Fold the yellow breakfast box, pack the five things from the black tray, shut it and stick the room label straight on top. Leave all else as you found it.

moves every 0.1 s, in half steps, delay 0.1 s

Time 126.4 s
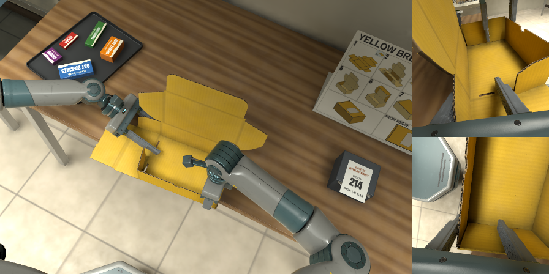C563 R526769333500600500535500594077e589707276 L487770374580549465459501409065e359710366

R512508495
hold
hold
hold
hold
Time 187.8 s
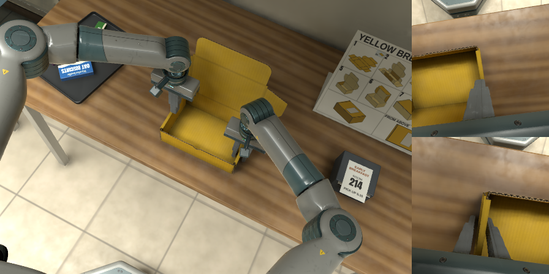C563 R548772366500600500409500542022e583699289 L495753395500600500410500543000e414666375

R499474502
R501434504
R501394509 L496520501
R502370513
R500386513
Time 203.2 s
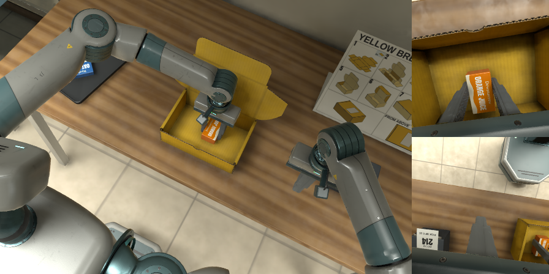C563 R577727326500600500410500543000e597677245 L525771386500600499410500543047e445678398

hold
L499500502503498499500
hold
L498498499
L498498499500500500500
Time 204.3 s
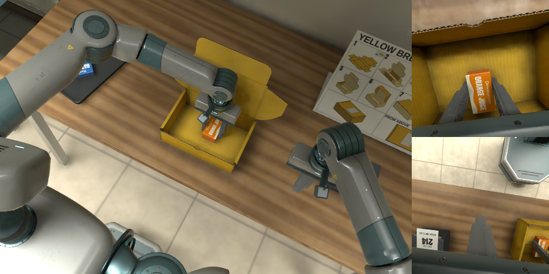C563 R577727326500600500410500543000e597677245 L526771387500600500410500543074e445678397

hold
L498492499
L498456499e501470498
L496416501
L491378501501498498500
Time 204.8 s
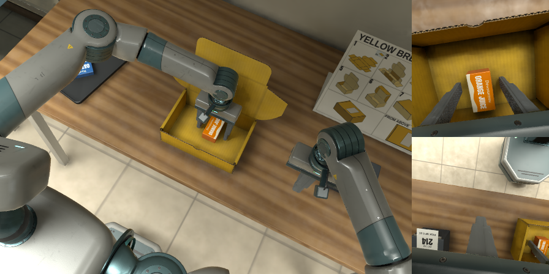C563 R577727326500600500410500543000e597677245 L526767387500600500410500543083e445675398

L480364504500494500500
L450376511500484500500e451418520
L418398520500474500500
L390434527500466500500
L374462531499460502500
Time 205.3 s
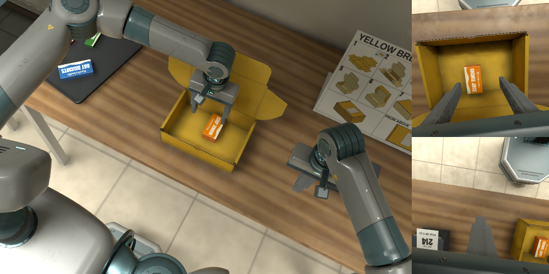C563 R577727326500600500410500543000e597678246 L516746390501600500405500532083e434659403

L364482536499456502500e381468548
L359490540499454502500
L357492546497452501500
L360494549497452501500e369482533
L364496557497452501500
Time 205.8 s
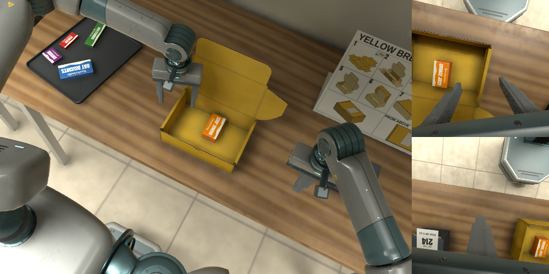C563 R577727326500600500410500543000e597677245 L493743397500600500400500506083e414654410

L368500562499454502500
L368500569499454502500
L369500573500454500500e375498510
L368502575500456500500
L370504576500456500500
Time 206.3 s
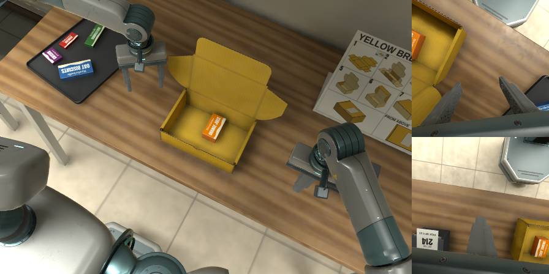C563 R577727326500600500410500543000e597677245 L466743411501600500404501472083e384652415

L369508579499458502500
L370510584499460502500e387512491
L373512587499462502500
L379512589502464501500
L386514593502466501500
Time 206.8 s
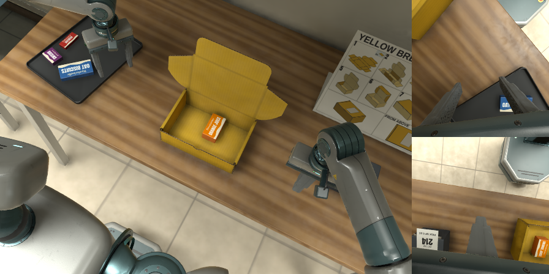C563 R577727326500600500410500543000e597677245 L442745428500600499414500448083e361655413

L391514595502466501500
L392518600500468500500e441522487
L394520600500468500500
L393522602500468500500
L393522602502470501500
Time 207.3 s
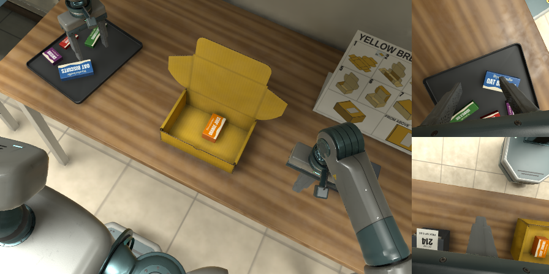C563 R577727326500600500410500543000e597677245 L424748445501600499426500433083e350658411

L394526600501470503500e474526496
L396530599501470503500
L400536596502470501500
L405548591502472501500
L424572572502478501500e510546509
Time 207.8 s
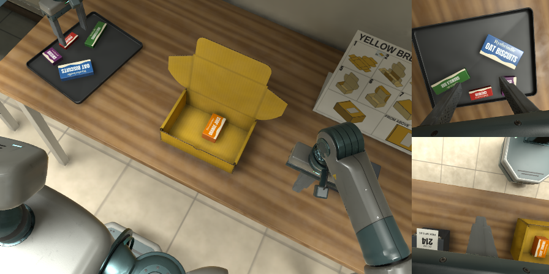C563 R576727326500600500410500543000e597677245 L403755466500600499443499418083e343665410

L450594549502486501500
L475594525
L489574509
L496546501
hold
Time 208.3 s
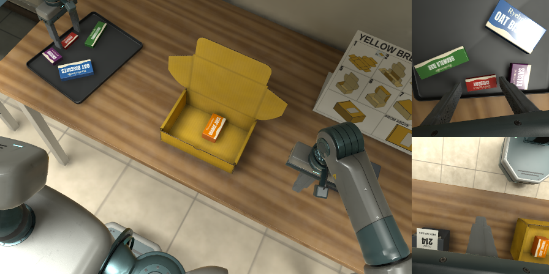C563 R576727326500600500410500543000e597677245 L397770472500600499448499415083e345674411

hold
hold
hold
hold
L500498494500498500482
L499500491
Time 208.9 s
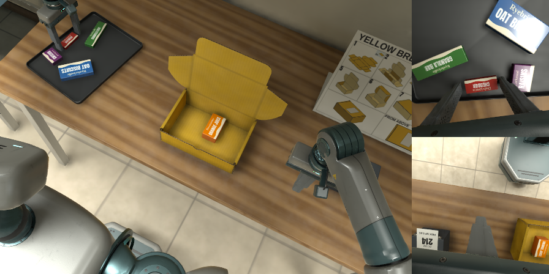C563 R576727326500600500410500543000e597677245 L397772472500600500448500415083e345674411

L499500491
hold
hold
L499500496500500500495
hold
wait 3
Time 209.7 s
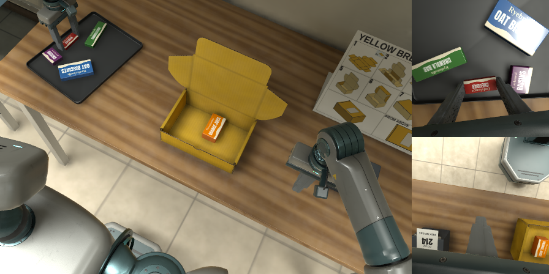C563 R576727326500600500410500543000e597677245 L397772471500600499449499414069e345674411

L499486497
L501470498
L503434497e499466497
L509406492500504500500
L531398468500512500500
L558408443500524500500
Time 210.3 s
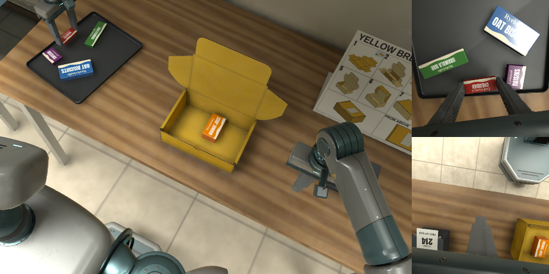C563 R576727326500600500410500543000e597677245 L399760470500600500447500415069e343668410

L583428420500532500500e511456499
L595446407500536500500
L602458401498538499500
L601468396498540499500
L599474395498540499500e543476510
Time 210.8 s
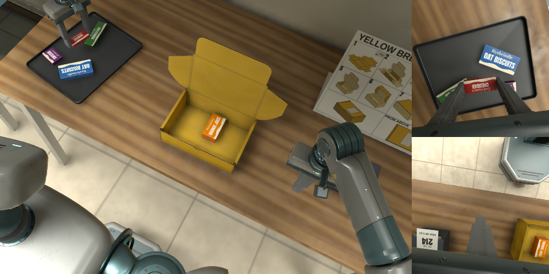C563 R576727326500600500410500543000e597677245 L416750453500600500429500429069e345661410

L600480394498540499500
L601480396498540499500
L602480399498542499500
L602482405500542500500e577480516
L604486407500544500500
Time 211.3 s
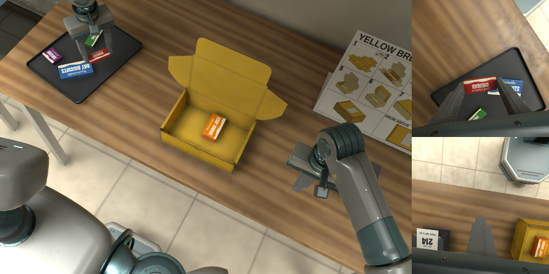C563 R577727326500600500410500543000e597678245 L435746434500600500413500451069e356657412

L606490408500544500500
L611492406498546499500e601488514
L614494407499546497500
L616494409499548497500
L615496417499548497500
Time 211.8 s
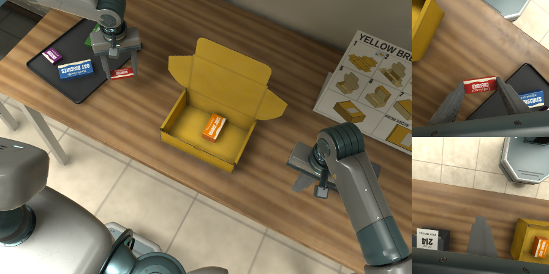C563 R577727326500600500410500543000e597678245 L457745417499600500402499479069e375654415

L613496423498550499500e620500501
L615498426500550500500
L616496426501548498500
L619496425501546498500
L620496423501542498500e627506478
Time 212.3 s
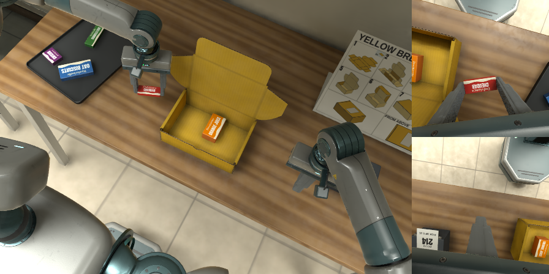C563 R577727326500600500410500543000e597677245 L479744402499600500401499512069e398654414

L618498421499538497500
L617500418501532498500
L614502415501528498500
L613504411501524498500e626514455
L614514413500520500500
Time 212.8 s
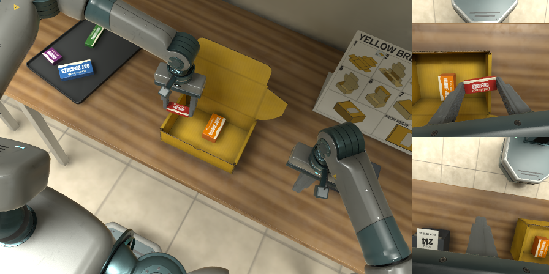C563 R577727326500600500410500543000e597677245 L502745387499600500406499533069e422656407

L611528416500518500500
L596560430501514498500
L574590446501512498500e584566460
L544618468
L519628485
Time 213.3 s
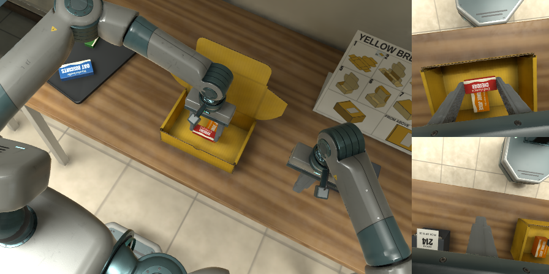C563 R577727326500600500410500543000e597678246 L520757374499600500409499542069e442665398

L504608495
L498578499e512550495
L496542499
hold
hold
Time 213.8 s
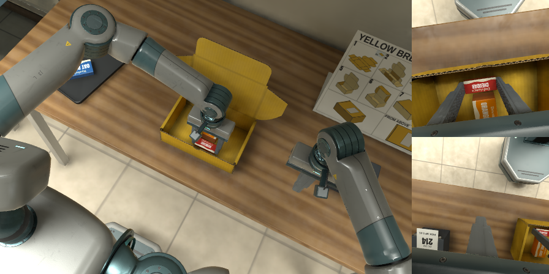C563 R577727326500600500410500543000e597677245 L521772374499600500409499542069e445674398

L498502499
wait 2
L498500499501500498514
L498500499501500498508
L496492499
L494452498
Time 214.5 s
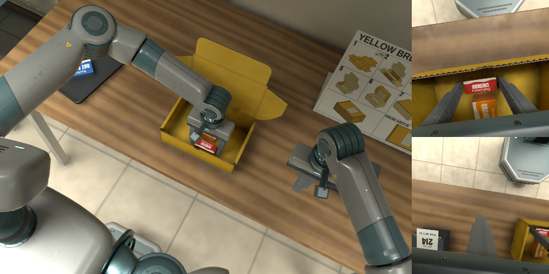C563 R577727326500600500410500543000e597678245 L521772374500600500409500542077e445675398

L492410499
L488376505e479426506
L476368515
L452382531497498501500
L426406552
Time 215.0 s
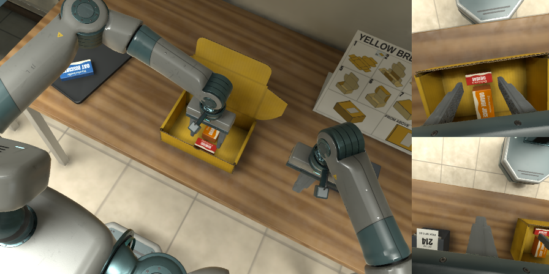C563 R577727326500600500410500543000e597678246 L519755375500600501409500542077e439662400

L403434567e401454546
L387456577500498500500
L380472583500496500500
L377486582
L375496579499496502500
